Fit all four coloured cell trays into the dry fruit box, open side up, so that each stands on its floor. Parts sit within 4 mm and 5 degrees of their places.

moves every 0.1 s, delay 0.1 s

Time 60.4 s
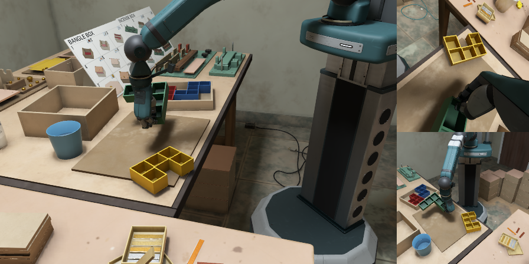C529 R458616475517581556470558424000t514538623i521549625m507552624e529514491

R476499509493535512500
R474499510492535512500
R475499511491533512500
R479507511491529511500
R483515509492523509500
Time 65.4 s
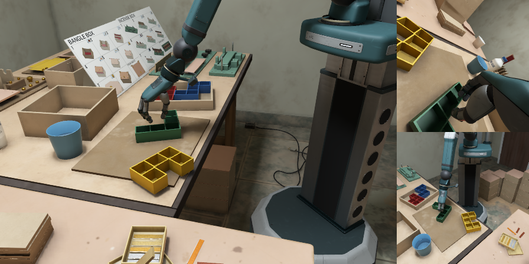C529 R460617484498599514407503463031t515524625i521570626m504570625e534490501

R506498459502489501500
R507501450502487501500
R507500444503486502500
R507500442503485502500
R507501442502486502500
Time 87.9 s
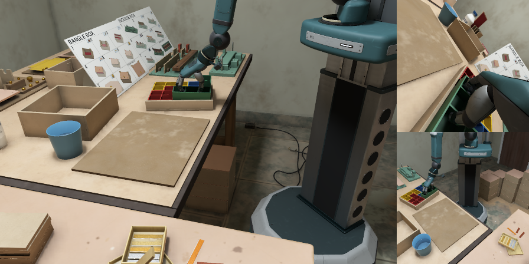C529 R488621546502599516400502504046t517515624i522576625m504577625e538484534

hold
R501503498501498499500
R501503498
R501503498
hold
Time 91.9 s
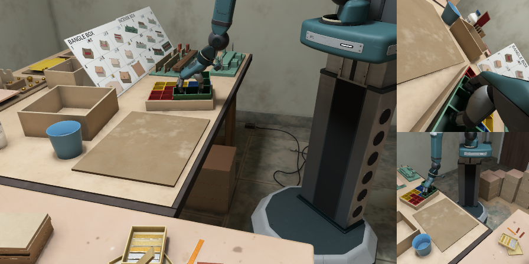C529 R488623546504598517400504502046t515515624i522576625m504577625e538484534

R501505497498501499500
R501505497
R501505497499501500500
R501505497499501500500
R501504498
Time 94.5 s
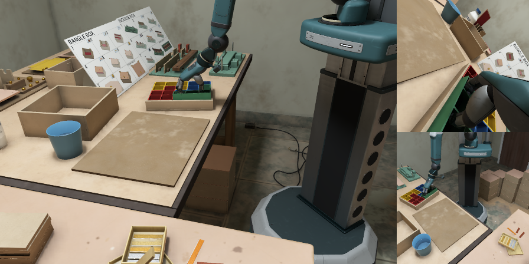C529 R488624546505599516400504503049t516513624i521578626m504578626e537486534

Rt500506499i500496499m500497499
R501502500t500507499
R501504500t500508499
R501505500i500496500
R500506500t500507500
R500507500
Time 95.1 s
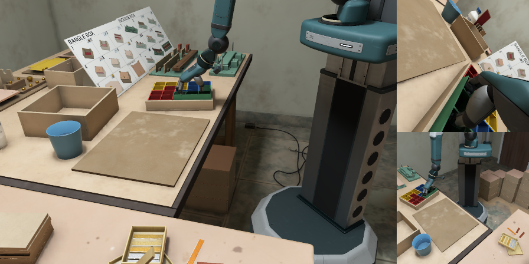C529 R488626546505599516400504503049t515514624i521578625m504578626e536487534

R500507500
R500506499
R500505499
hold
hold
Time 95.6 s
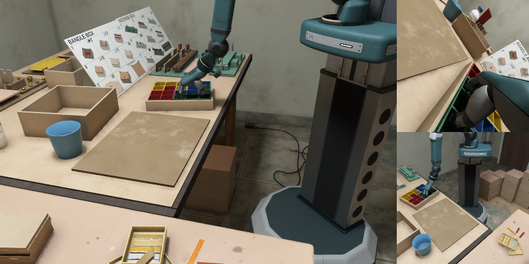C529 R488630546505599516400504503049t515513625i521578626m504578625e535490535

hold
Rt500506500i500497500m500498500
Rt500502500i500499500m500499500
Rt500499500i500501500m500501500
Rt500497500i500503500m500503500
Rt500495500i500505500m500505500
Rt500491500i500510500m500510500
Rt500495500i500508500m500507500
Ri500505500
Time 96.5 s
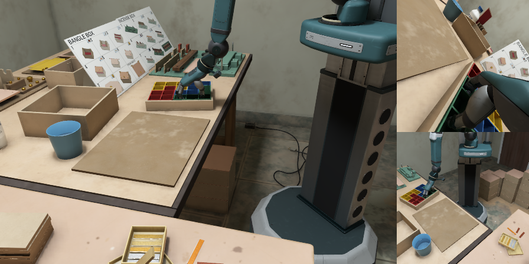C529 R488630546505599516400504503064t515506625i521585626m504585626e535490535

R500498500
R500488500
R500476500
R502464499t500501500
R505455498
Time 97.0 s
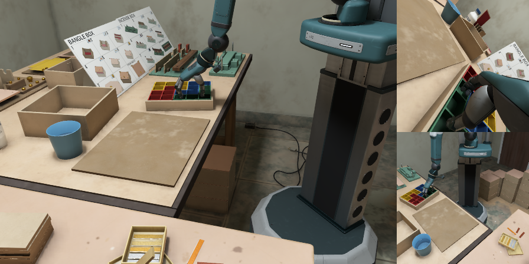C529 R488622546505599516400504503067t515505625i521588626m504587626e537486534

R512452496500500499500
R520454495
R524458495
R525462495
R521470496
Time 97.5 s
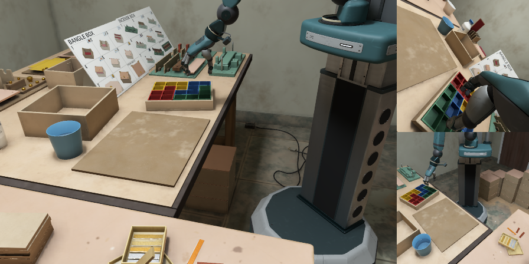C529 R497598543505599516400504503066t515506625i521588626m504587626e553464530

R515478497
R507489499
hold
R500500501
hold
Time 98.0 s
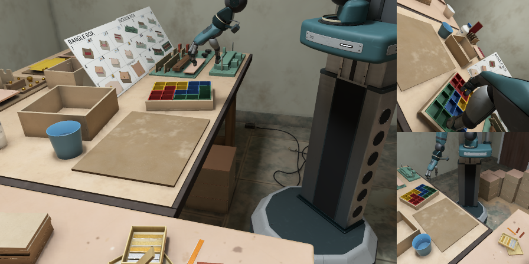C529 R502590542505599516400505503066t515506625i521588626m504587626e563455528

hold
hold
hold
hold
hold
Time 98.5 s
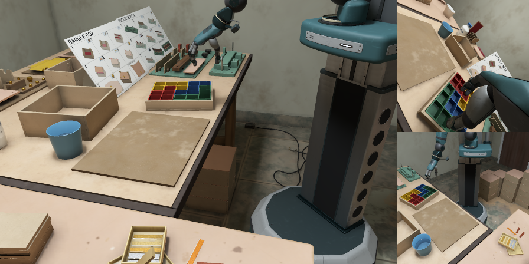C529 R502590542505599516400505503066t515506625i521588626m504587626e563455528

hold
hold
hold
hold
hold
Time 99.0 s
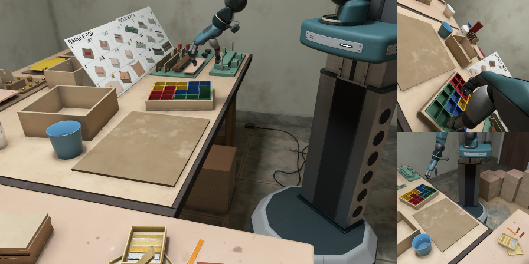C529 R502590542505599516400505503066t515506625i521588626m504587626e563455528

done
